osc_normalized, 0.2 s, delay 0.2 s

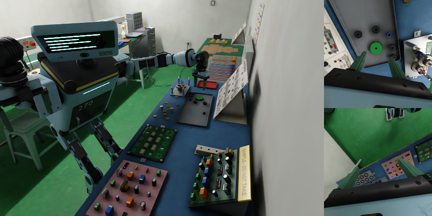R 379 -395 345, 0 0 -100, 0 100 0, 110. L 484 600 99, -1 -1 -100, -98 19 1, 64. Base. Camera 1027 -575 682, -51 69 -51, 81 59 -2

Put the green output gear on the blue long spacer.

[0.000, 0.000, 0.000, 0.000, 0.000, 0.000, -1.00, 0.008, 0.002, -0.093, 0.000, 0.000, 0.000, -0.16, 0.000, 0.000, 0.000]
